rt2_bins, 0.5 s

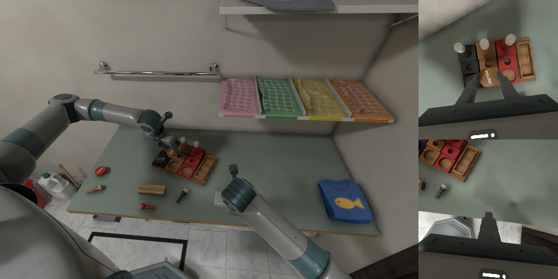R 487 -191 147, 34 16 -93, 42 -91 0, 0. L 602 198 127, 30 3 -95, 9 -100 0, 54. Base. Camera 155 -303 834, 60 37 -71, 51 -86 -3

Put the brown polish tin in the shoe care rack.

0 128 128 128 128 128 128 255 122 125 88 128 128 128 168 128 128 128
